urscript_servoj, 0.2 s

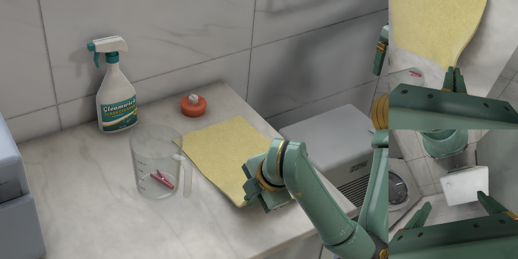R joints 137 13 -89 116 -95 102 -109, 377 6 935, 0 0 -100, 0 100 0, 110. L joints 159 147 -82 123 158 -164 137, 202 578 858, 43 1 -90, -90 1 -43, 3. Torso joints 139. Camera -478 1116 1750, 67 -39 -63, -49 -87 1
servoj([2.3853, 0.2184, -1.5505, 2.0291, -1.6528, 1.7821, -1.9017]) # right
rq_move(0) # right
servoj([2.7684, 2.5598, -1.4262, 2.1509, 2.7593, -2.8622, 2.3982]) # left
rq_move(247) # left
set_torso([0.139])

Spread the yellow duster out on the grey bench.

servoj([2.7705, 2.5593, -1.4294, 2.1503, 2.7563, -2.8620, 2.3977]) # left
rq_move(185) # left
